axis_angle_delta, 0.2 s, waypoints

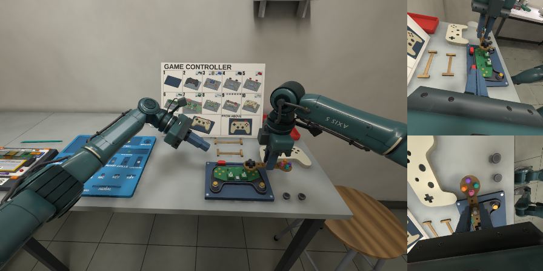R 508 -194 72, 0 0 -100, -100 4 0, 19. L 565 -6 89, -20 -84 -50, -97 24 0, 0. Base. Head 0 36. Camera 117 0 450, 81 0 -58, 0 -100 0

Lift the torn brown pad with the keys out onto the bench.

right position: -0.2 -2.7 -0.1; rotation: 0.65 0.74 -0.16 0.1; gripper: 1.4
left position: 0.2 3.0 0.8; rotation: 0.96 -0.19 -0.19 2.6; gripper: 1.5
base: 0.0 0.0 0.0
